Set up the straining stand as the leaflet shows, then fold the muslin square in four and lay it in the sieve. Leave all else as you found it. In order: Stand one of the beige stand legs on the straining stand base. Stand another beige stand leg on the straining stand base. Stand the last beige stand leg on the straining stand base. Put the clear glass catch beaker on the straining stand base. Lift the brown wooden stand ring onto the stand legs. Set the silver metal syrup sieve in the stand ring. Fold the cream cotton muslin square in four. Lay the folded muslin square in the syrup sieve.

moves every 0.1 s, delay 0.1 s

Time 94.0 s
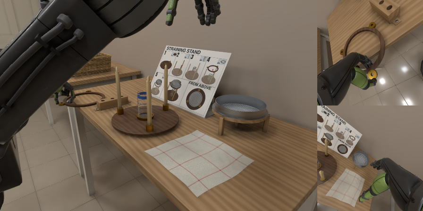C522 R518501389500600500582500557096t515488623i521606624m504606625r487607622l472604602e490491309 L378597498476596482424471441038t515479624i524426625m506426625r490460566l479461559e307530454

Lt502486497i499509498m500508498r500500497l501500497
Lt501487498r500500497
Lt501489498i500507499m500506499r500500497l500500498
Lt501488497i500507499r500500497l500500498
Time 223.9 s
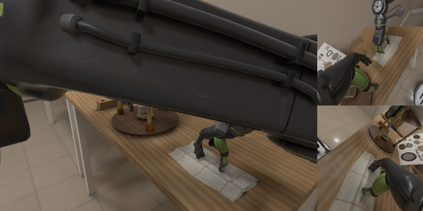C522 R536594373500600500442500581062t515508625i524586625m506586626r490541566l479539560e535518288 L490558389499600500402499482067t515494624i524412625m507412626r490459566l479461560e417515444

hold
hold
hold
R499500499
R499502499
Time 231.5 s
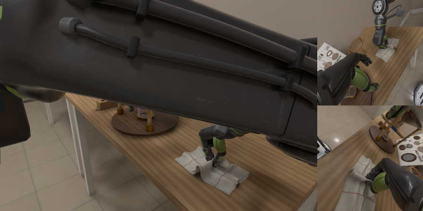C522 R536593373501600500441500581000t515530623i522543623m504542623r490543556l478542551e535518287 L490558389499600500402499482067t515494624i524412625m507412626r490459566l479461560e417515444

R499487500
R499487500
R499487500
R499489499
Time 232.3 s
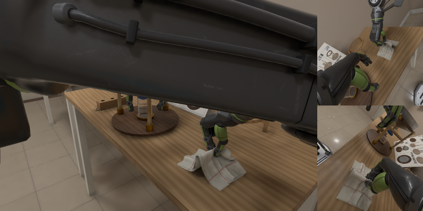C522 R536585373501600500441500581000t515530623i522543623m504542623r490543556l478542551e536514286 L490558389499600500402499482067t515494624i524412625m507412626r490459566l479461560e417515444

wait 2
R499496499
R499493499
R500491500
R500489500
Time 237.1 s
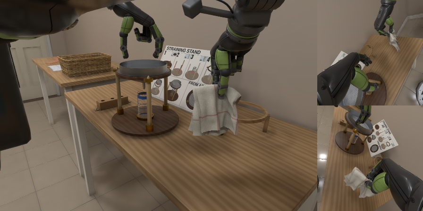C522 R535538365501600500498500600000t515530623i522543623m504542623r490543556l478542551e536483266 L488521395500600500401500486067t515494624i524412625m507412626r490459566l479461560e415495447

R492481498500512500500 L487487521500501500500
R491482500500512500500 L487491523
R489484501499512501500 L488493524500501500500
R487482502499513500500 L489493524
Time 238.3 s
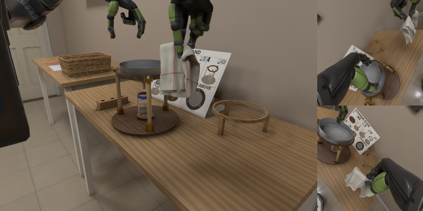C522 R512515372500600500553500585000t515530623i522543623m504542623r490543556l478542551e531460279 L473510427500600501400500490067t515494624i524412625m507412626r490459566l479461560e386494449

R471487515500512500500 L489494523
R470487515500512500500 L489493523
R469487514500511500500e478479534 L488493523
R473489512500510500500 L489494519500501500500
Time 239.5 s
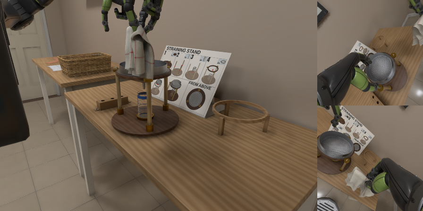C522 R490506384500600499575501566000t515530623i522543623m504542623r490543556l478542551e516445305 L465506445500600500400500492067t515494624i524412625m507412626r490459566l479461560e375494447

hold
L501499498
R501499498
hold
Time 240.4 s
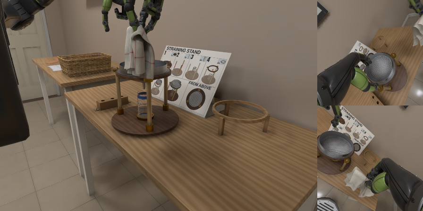C522 R491506384500600499575501566000t515531623i522543623m504542623r490543556l478542551e516445305 L465506445500600500400500492067t515494624i524412625m507412626r490459566l479461560e376494447

B500520500
B500531500
R496500504500500499500 B500540500
B500547500
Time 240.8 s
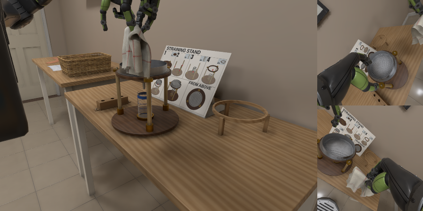C522 R487506389499600500575501566000t515531623i522543623m504542623r490543556l478542551e511445312 L462506450499600500400499492067t515494624i524412625m507412626r490459566l479461560e371494453

B500551500
B500553499
B500552499
L501498496 B500549500
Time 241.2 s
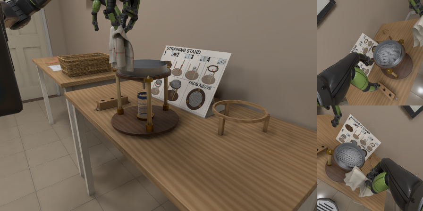C522 R475506406500600500575500566000t515531623i522543623m504542623r490543556l478542551e499445329 L450506467500600500400500492067t515494624i524412625m507412626r490459566l479461560e359494470

B500543500
B500535500
B500526500
B500515500
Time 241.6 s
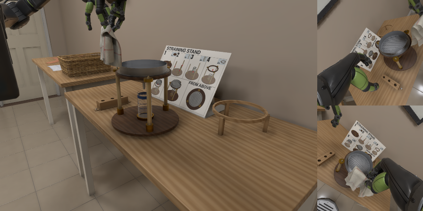C522 R463506424500600499575500566000t515531623i522543623m504542623r490543556l478542551e489445344 L438506485500600500400500492067t515494624i524412625m507412626r490459566l479461560e349494486

hold
hold
hold
hold
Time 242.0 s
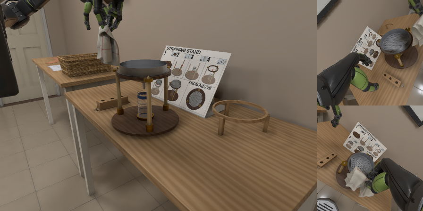C522 R462506427500600500575500566000t515531623i522543623m504542623r490543556l478542551e487445347 L436506487500600500400500492067t515494624i524412625m507412626r490459566l479461560e347494489

R496499502
hold
hold
hold
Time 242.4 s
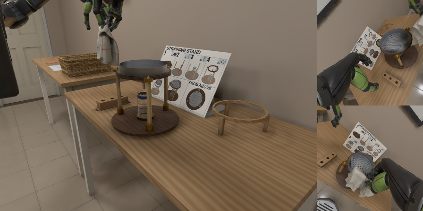C522 R461506427500600500575500566000t515531623i522543623m504542623r490543556l478542551e486445348 L436506487500600500400500492067t515494624i524412625m507412626r490459566l479461560e346494489

hold
hold
hold
hold
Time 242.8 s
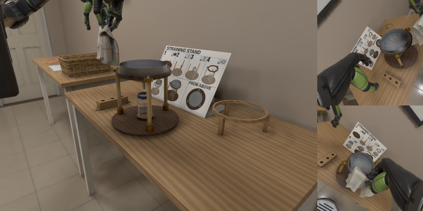C522 R461506427500600500575500566000t515531623i522543623m504542623r490543556l478542551e486445347 L436506487500600500400500492067t515494624i524412625m507412626r490459566l479461560e347494489

hold
hold
hold
hold
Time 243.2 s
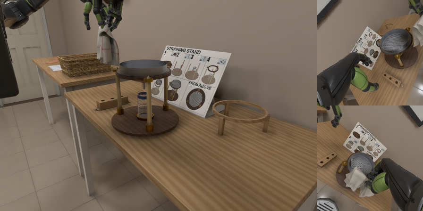C522 R461506427500600500575500566000t515531623i522543623m504542623r490543556l478542551e486445348 L436506487500600500400500492067t515494624i524412625m507412626r490459566l479461560e346494489

hold
hold
hold
hold
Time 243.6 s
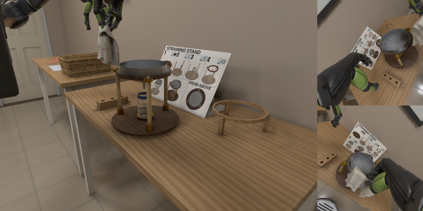C522 R461506427500600500575500566000t515531623i522543623m504542623r490543556l478542551e486445347 L436506487500600500400500492067t515494624i524412625m507412626r490459566l479461560e347494489

hold
R500502498
R500505498
R500508498
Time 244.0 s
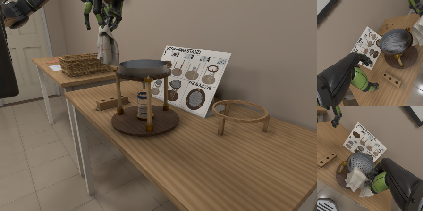C522 R461506427500600500575500566000t515531623i522543623m504542623r490543556l478542551e486445348 L436506487500600500400500492067t515494624i524412625m507412626r490459566l479461560e346494489

R501511499
R501513499
R502514499
R503515500
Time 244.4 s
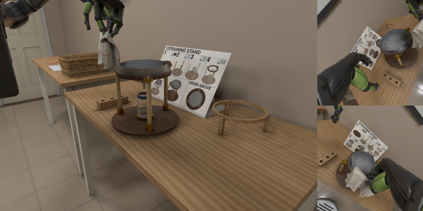C522 R461511427500600500575500566000t515531623i522543623m504542623r490543556l478542551e487447349 L436506487500600500400500492067t515494624i524412625m507412626r490459566l479461560e346494489

R504515501
R506512502
R507510504
R509508507
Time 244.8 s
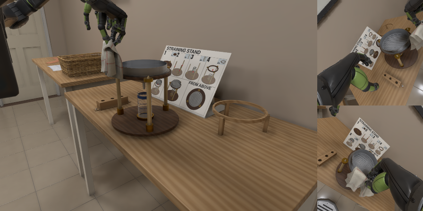C522 R463518428500600500575500566000t515531623i522543623m504542623r490543556l478542551e489450351 L436506487500600500400500492067t515494624i524412625m507412626r490459566l479461560e346494489

R510507509
R510506509e501505504
R511505508501500500500
R511504508
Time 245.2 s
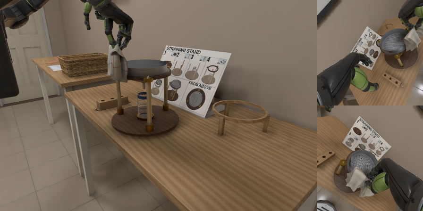C522 R467521431500600499575500566000t515531623i522543623m504542623r490543556l478542551e490453353 L436506487500600500400500492067t515494624i524412625m507412626r490459566l479461560e346494489

R511504508
R511506507
R511506507
R511505508
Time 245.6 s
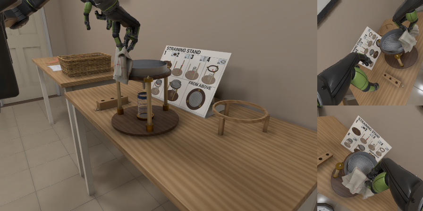C522 R473524436500600500575500566000t515531623i522543623m504542623r490543556l478542551e491456354 L436506487500600500400500492067t515494624i524412625m507412626r490459566l479461560e347494489

R510504508
R509503507
R507503505
R506502504
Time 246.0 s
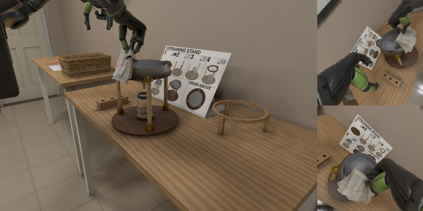C522 R477526440500600500575500566000t515531623i522543623m504542623r490543556l478542551e492459356 L436506487500600500400500492067t515494624i524412625m507412626r490459566l479461560e347494489

R504501502e499500503
R502500500
R500499499
hold
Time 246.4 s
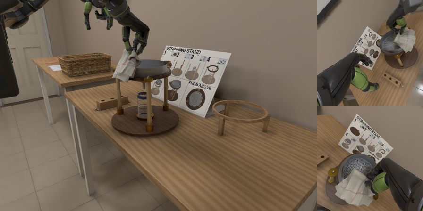C522 R479527442500600500575500566000t515531623i522543623m504542623r490543556l478542551e492459357 L436506487500600500400500492067t515494624i524412625m507412626r490459566l479461560e346494489

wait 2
R500500499
R501501500
R502502500
R503503500
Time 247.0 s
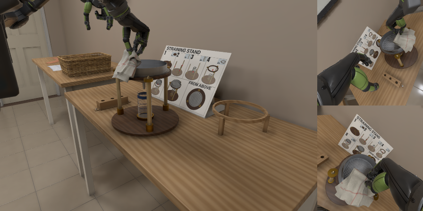C522 R479528442500600500575500566000t515531623i522543623m504542623r490543556l478542551e492460357 L436506487500600500400500492067t515494624i524412625m507412626r490459566l479461560e346494489

R503503501
R503503501
R503503501
R503503501
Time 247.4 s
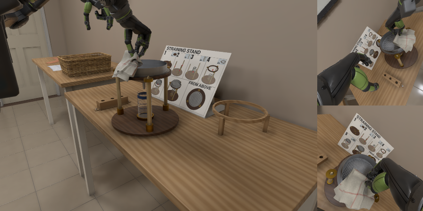C522 R481530443500600500575500566000t515531623i522543623m504542623r490543556l478542551e492461358 L436506487500600500400500492067t515494624i524412625m507412626r490459566l479461560e346494489

R503503501
R503503501
R503503501
R503503501
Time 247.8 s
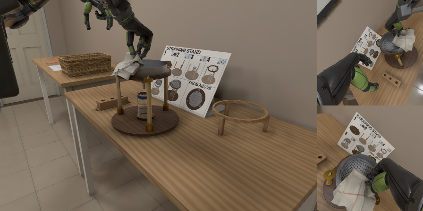C522 R482532444500600500575500566000t515531623i522543623m504542623r490543556l478542551e493462358 L436506487500600500400500492067t515494624i524412625m507412626r490459566l479461560e346494489

R503503502
R502503502
R502503501
R502503501
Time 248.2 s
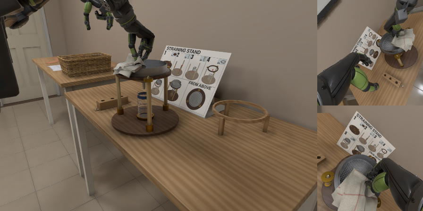C522 R484533446500600500575500566000t515531623i522543623m504542623r490543556l478542551e493464359 L436506487500600500400500492067t515494624i524412625m507412626r490459566l479461560e346494489

R502503502
R503503502
R503503501
R503503501
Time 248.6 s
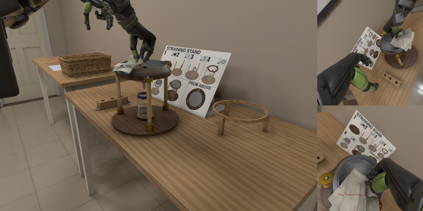C522 R485535447500600500575500566000t515531623i522543623m504542623r490543556l478542551e493466360 L436506487500600500400500492067t515494624i524412625m507412626r490459566l479461560e346494489

R503502501
R503502501
R503502502499500500500
R503502502
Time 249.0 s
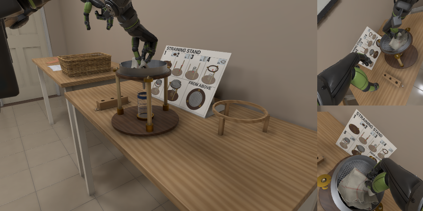C522 R486536448500600500575500566000t515531623i522543623m504542623r490543556l478542551e493467361 L436506487500600500400500492067t515494624i524412625m507412626r490459566l479461560e346494489

R503502502
R504502502500500501500
R504501502
R504501502
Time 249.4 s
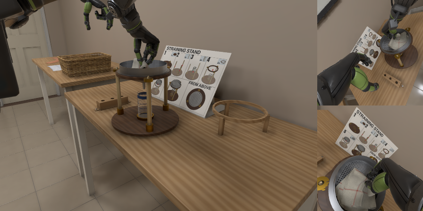C522 R488538450499600499575502566000t515531623i522543623m504542623r490543556l478542551e493468362 L436506487500600500400500492067t515494624i524412625m507412626r490459566l479461560e346494489

R503501502500500501500e498501504
R504501502499500501500
R504501502
R503502502
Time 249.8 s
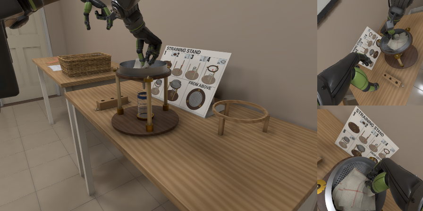C522 R490539451498600498575503566000t515531623i522543623m504542623r490543556l478542551e493469363 L436506487500600500400500492067t515494624i524412625m507412626r490459566l479461560e346494489

R503501502500500501500
R504501502499500501500
R504501502
R503501502500500501500
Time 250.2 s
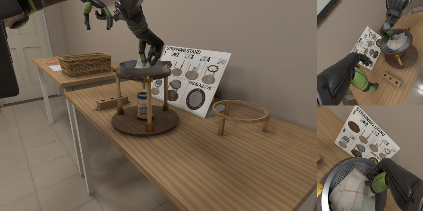C522 R491540453497600497575505566000t515531623i522543623m504542623r490543556l478542551e493471364 L436506487500600500400500492067t515494624i524412625m507412626r490459566l479461560e346494489

R504500502500500501500
R504500502
R504500502
R503500502499500501500
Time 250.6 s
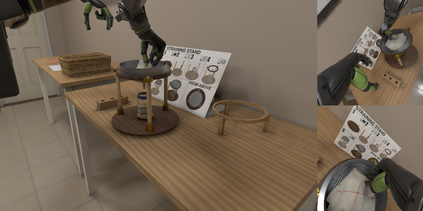C522 R493541454496600496575506566000t515531623i522543623m504542623r490543556l478542551e493472365 L436506487500600500400500492067t515494624i524412625m507412626r490459566l479461560e346494489

R503500503
R504500503
R504500502
R504500502500500501500
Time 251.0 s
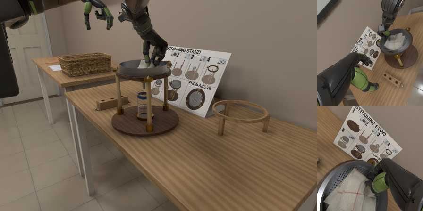C522 R495541456495600495575507566000t515531623i522543623m504542623r490543556l478542551e492474367 L436506487500600500400500492067t515494624i524412625m507412626r490459566l479461560e346494489

R505500502
R505499502
R504499501499500500500
R502500501
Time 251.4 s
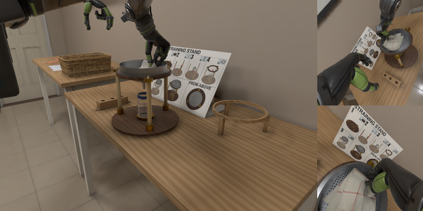C522 R497542457494600495575508566000t515531623i522543623m504542623r490543556l478542551e492475368 L436506487500600500400500492067t515494624i524412625m507412626r490459566l479461560e346494489

hold
R500499499
hold
hold
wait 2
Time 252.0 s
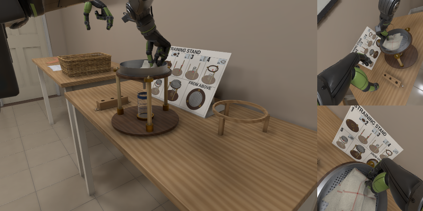C522 R497542458494600494575509566000t515531623i522543623m504542623r490543556l478542551e492476369 L436506487500600500400500492067t515494624i524412625m507412626r490459566l479461560e346494489

R500500499
R501501499
Rt501511497i499497499m502498499
R500501498t501506499i500499500m502500500
Rt501504499i500499500
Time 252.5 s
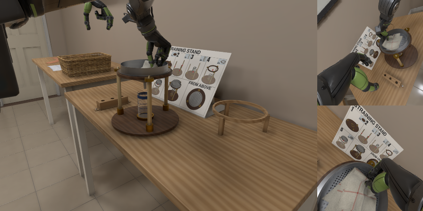C522 R498542458494600494575509566000t515531623i523544623m505543624r490543556l478542551e492476369 L436506487500600500400500492067t515494624i524412625m507412626r490459566l479461560e346494489

Rt500505499
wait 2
Rr500500501
Ri499499500m500500499l500500501
Rt500504500i500505502m500506501r500498504l501498502
Rt500502501i501512502m501513502l501497504
Ri500511501m501515502r500499505l500499504
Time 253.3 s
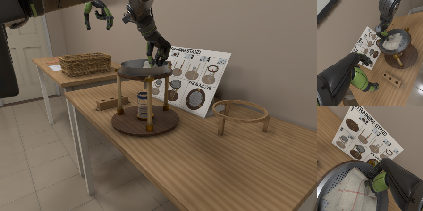C522 R498543458494600494575509566000t516531624i523546624m506546624r490542558l478541552e492476369 L436506487500600500400500492067t515494624i524412625m507412626r490459566l479461560e346494489

Rt499499500i500512500m500514500r500499503l500499503
Rm500510500r500500502
Rm500509501r500500502l500500502
Rm500509502l501500502
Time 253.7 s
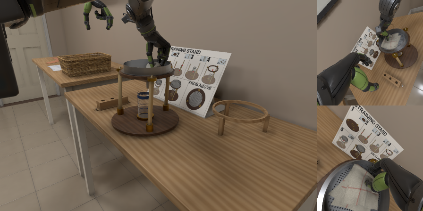C522 R497543458494600494575508566012t515532624i523560625m506558624r490541562l478539557e492476369 L436506487500600500400500492067t515494624i524412625m507412626r490459566l479461560e346494489

R502500500500501501500r500500502
Rm500508502r500500502l500500502
hold
Rr500499501l500500501
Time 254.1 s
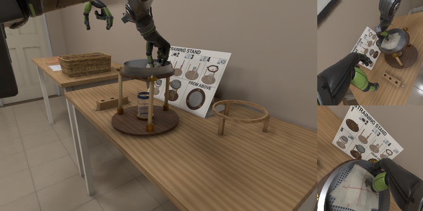C522 R497542458494600494575508565014t515532624i523562625m506561624r490541565l479539559e492476369 L436506487500600500400500492067t515494624i524412625m507412626r490459566l479461560e347494489

hold
Rm501507502
hold
Rm501506502
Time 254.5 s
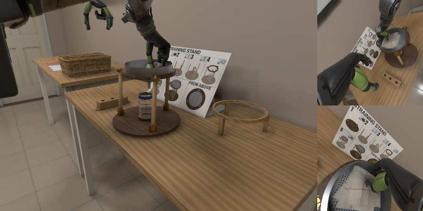C522 R497542458494600495576508565015t515532624i523562625m506562625r490540566l479539560e492476369 L436506487500600500400500492067t515494624i524412625m507412626r490459566l479461560e347494489

hold
hold
R501499500m500504501
R501497500
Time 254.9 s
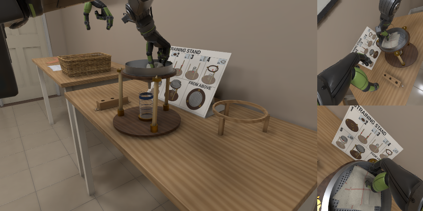C522 R497542458494600495576508565015t515532624i523562625m506563626r490540566l479539560e492476369 L436506487500600500400500492067t515494624i524412625m507412626r490459566l479461560e347494489

R501495500
R501494499
R501493499m501503501
R500492498m500502501
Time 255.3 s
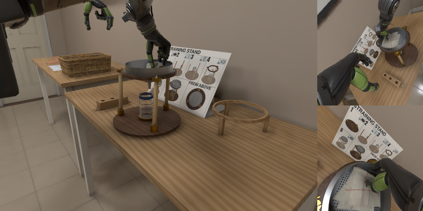C522 R497542458493600494576509565016t515532624i523562625m506564626r490540566l479539560e491476369 L436506487500600500400500492067t515494624i524412625m507412626r490459566l479461560e347494489

R500492498m500500501e497495501
R499492498m500497499
R499493499m500496498
R499493499
